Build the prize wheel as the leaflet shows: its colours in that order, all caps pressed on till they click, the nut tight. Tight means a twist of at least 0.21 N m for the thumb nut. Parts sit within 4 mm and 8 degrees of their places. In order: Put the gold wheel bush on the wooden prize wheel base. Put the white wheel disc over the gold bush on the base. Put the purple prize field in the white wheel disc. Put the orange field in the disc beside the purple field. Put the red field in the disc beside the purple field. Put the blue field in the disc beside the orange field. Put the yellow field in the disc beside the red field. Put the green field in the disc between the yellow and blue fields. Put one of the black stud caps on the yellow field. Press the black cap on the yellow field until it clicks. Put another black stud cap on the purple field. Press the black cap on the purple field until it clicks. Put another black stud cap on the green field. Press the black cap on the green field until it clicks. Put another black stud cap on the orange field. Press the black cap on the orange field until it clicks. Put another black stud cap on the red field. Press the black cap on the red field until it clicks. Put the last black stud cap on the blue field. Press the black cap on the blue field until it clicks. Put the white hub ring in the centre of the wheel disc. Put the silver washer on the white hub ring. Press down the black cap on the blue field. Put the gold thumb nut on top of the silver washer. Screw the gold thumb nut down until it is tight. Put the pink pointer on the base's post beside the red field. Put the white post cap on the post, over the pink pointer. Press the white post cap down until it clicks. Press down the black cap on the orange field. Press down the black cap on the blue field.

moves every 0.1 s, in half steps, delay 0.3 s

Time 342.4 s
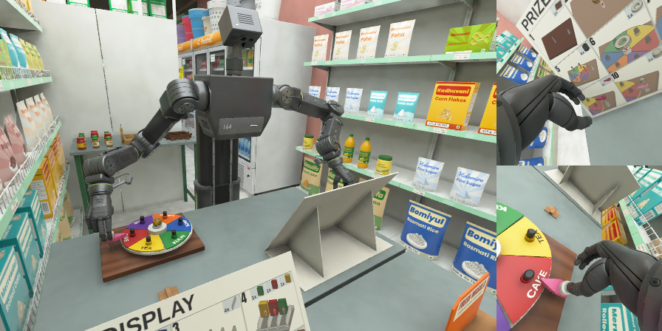C519 R398612412499600501534501406033t512516605i520562605m506563606r492534555l482533550e394568506 L596605476500600499429500571031t513483605i520439606m506439606r491466556l482467550e601534560

R500454500
R501444503t499499499
R501456503t498499498
hold
R498490499
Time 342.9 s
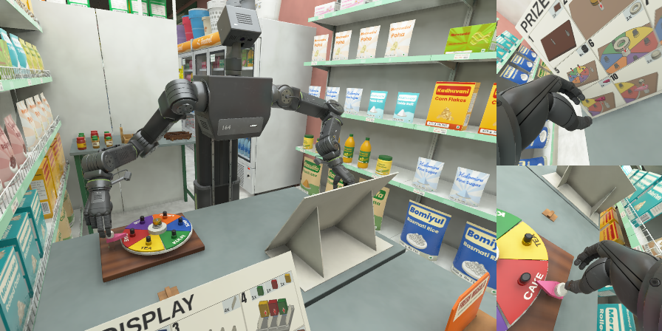C519 R398607412500600500534500406033t515517606i520562605m506563606r492534555l482533550e393567506 L596605475500600500429500571031t513483605i520439606m506439606r491466556l482467550e601534560

hold
Rt499500500
R500500500
hold
hold
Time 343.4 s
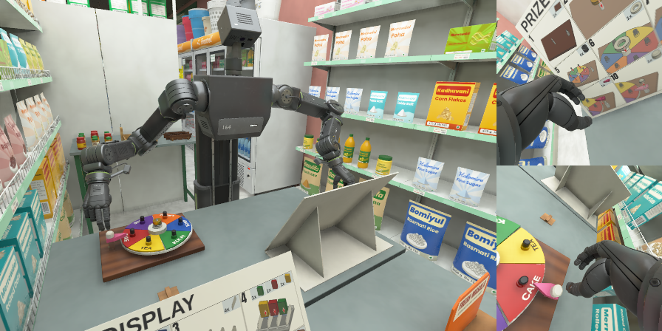C519 R398603412500600500534500406034t513516604i520562605m506563606r492534555l482533550e392565507 L596605475500600500429500571031t513483605i520439606m506439606r491466556l482467550e601534560

R500512500
R499524502
R499534502
R499534502
R499532502
R500528500
R497526501
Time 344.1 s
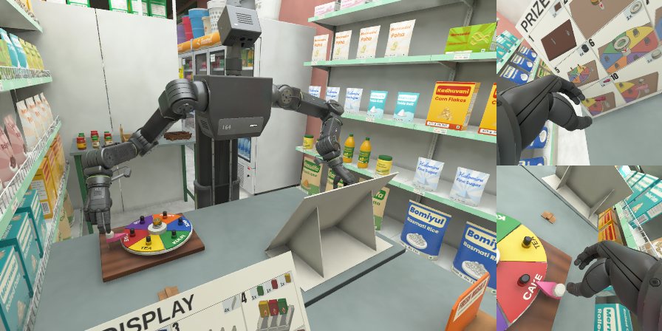C519 R398607412500600500534500406034t512516604i520562605m506563606r492534555l482533550e392566507 L596605475500600500429500571031t513483605i520439606m506439606r491466556l482467550e601534560

R499526502
R500524500e513510498
R500522500e511510497
R500522500e510510499
R500524500t501500501
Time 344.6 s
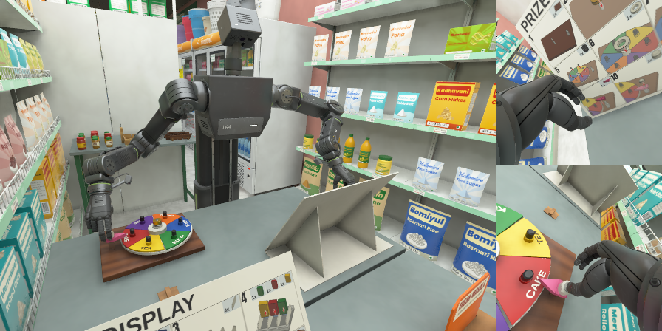C519 R398612412500600499534499406034t512516604i520562605m506563606r492534555l482533550e394568507 L596605475500600500429500571031t513483605i520439606m506439606r491466556l482467550e601534560

R498524496
Rt503499502
R493524496
Rt503499502
R495524501t503499501
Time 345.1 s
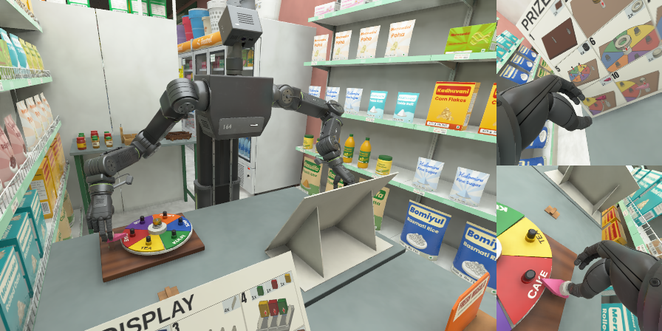C519 R398612412499600500534501406034t511516603i520562605m506563606r492534555l482533550e395568506 L596605476500600499429500571031t513483605i520439606m506439606r491466556l482467550e601534560

Rt503499501
R499524502
R500522500
R500514500
R498502499t503498502
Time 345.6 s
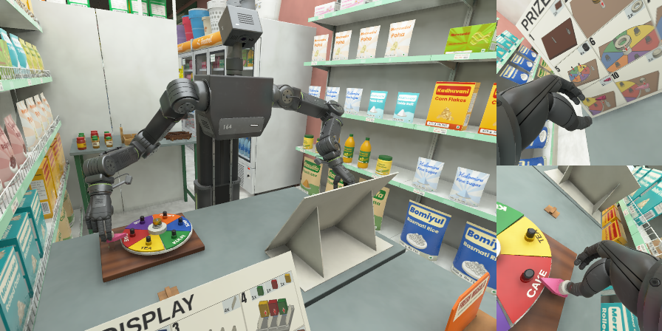C519 R398612412499600501534501406033t512517604i520562605m506563606r492534555l482533550e394568506 L596605476500600499429500571031t513483605i520439606m506439606r491466556l482467550e601534560

R498488499
R498474499
R500474500
Rt499500499
Rt498501498
hold
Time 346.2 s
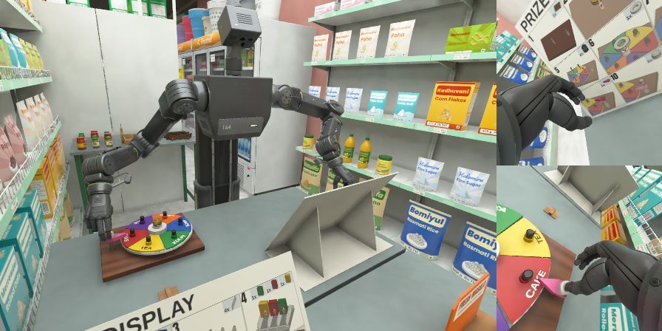C519 R398611412500600500534501406035t515515606i520562605m506563606r492534555l482533550e394568506 L596605475500600500429500571031t513483605i520439606m506439606r491466556l482467550e601534560

hold
Rt499500500
hold
hold
R499496502 L500496500
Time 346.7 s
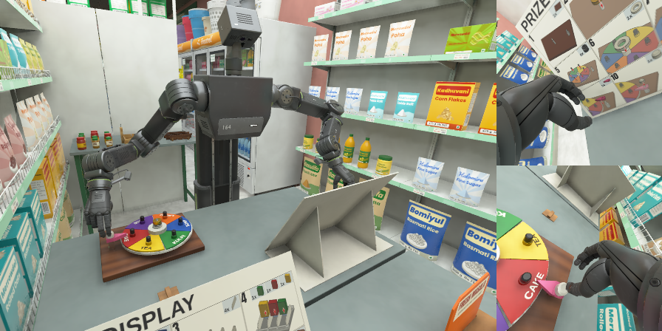C519 R398609412500600500534500406034t513516604i520562605m506563606r492534555l482533550e394567507 L596605475500600500429500571031t513483605i520439606m506439606r491466556l482467550e601534560

R500484500e501484498 L500484500e500484500
R500466500e501466498 L500466500e500466500
R500448500e501450498 L499448502e500448500
R499434502e498442499 L499434502e502438501
R499434502e498442499 L499434502e502438501
R500438500e498444499 L500438500e502440501
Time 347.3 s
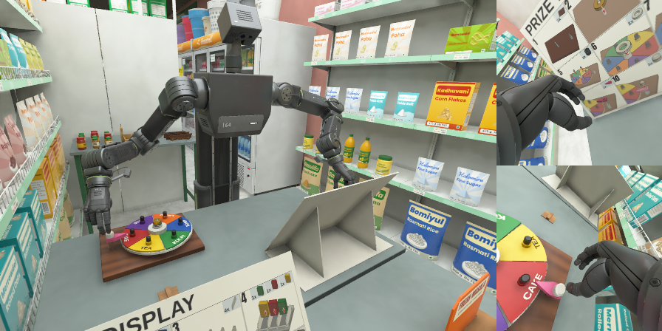C519 R398605412500600500534500406034t513516604i520562605m506563606r492534555l482533550e394565507 L596601475500600500429500571031t513483605i520439606m506439606r491466556l482467550e601532560

R500446500e498446499 L500444500e500446500
R500450500e500448500 L498448499e500450500
R500460500e503450499 L498460499e498458499
Re504466500
hold
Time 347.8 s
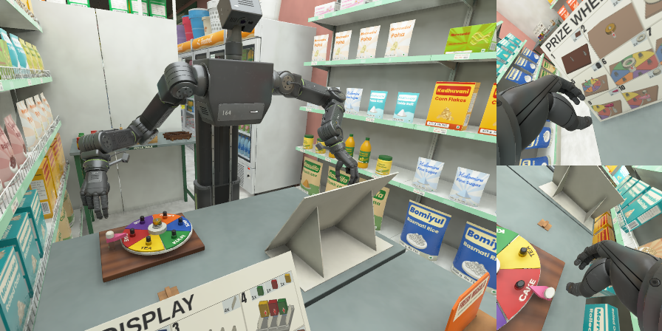C519 R398592412500600500534500406034t513516604i520562605m506563606r492534555l482533550e393554507 L596589476500600500429500571031t513483605i520439606m506439606r491466556l482467550e602520560

hold
hold
R501500503500498500500m499498499
R515510522500484500500t500503500i500499500 L499498502
R532520544500468500500t500507499i500497500m500496499r500500498l500500498
R553532568500452500500t500501500i500499500m500499500r500500501l501500500
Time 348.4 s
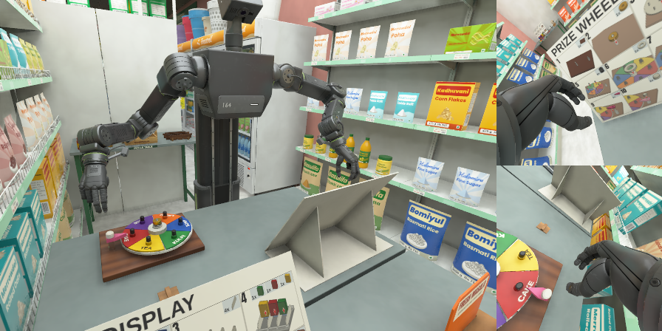C519 R398589412500600500534500406034t513516604i520562605m506563606r492534555l482533550e394547507 L596585475500600500429500571031t513483605i520439606m506439606r491466556l482467550e601514560

R567540585500440500500r500500501
R575546594501434498500l500500501
R578548598501432498500m500501500
R578548598501432498500e505474535
R579550599501432498500e506478529
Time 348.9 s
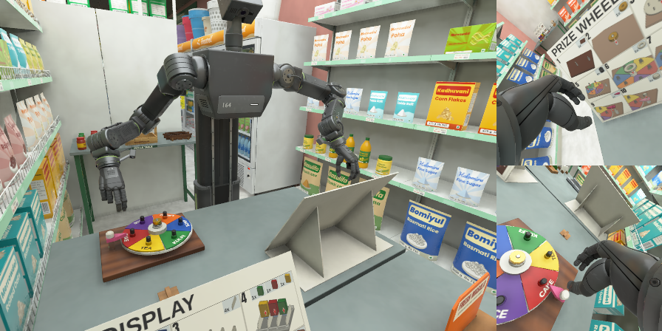C519 R407594423499600499558500419029t512518604i520561605m505560605r492534555l483533550e394543513 L596585476500600500429500571031t513483605i520439606m506439606r491466556l482467550e601514560

R579550599501432498500e503480523
R576548597501432498500e498482515
R568544586501438498500
R556538571501446498500
R538534547503462499500
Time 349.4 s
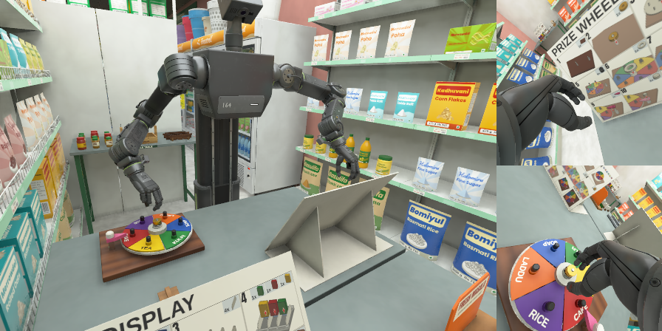C519 R423604443499600499589500454031t512518604i520561605m505561605r492534556l482533550e395538520 L596585476500600500429500571031t513483605i520439606m506439606r491466556l482467550e601514560

R518530524
R506530510
R501528505
R500526504
R500524504
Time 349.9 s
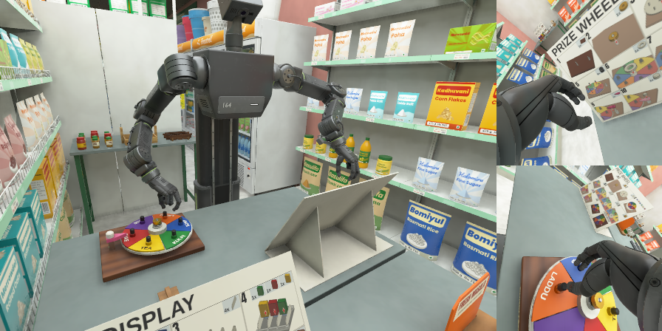C519 R432611454500600500598500482031t512518604i520561605m505561605r492534556l482533550e394537520 L596585476500600500429500571031t513483605i520439606m506439606r491466556l482467550e601514560

R498520503
R498520503
R500518500
R502518497t502500501
R500518493
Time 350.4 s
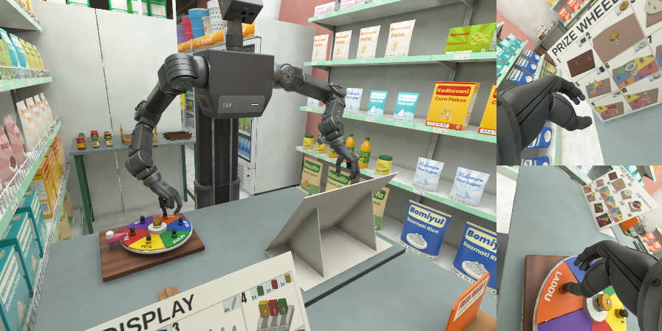C519 R432615455499600500599501483031t511517604i520561605m505561605r492534556l482533550e395538520 L596585476500600499429500571031t513483605i520439606m506439606r491466556l482467550e601514560

R498518492t503501501
R496518495
R497518498t502502501
R496518502
R495518501t502502502
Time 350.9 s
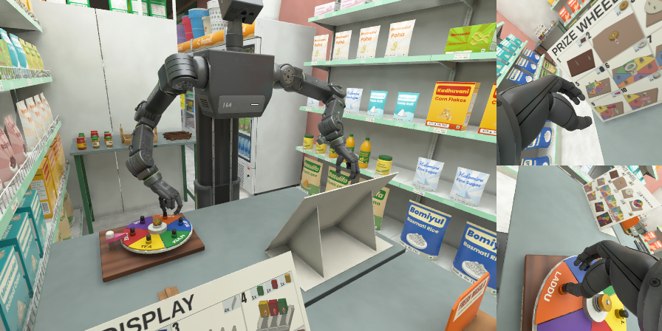C519 R432615455498600500598502483032t512516604i520561605m505561605r492534556l482533550e395538519 L596585476500600499429500571031t513483605i520439606m506439606r491466556l482467550e601514560

R493518500
R489518498
hold
R496516500 L498498496
R499506497t502498501
R500494496t502497501
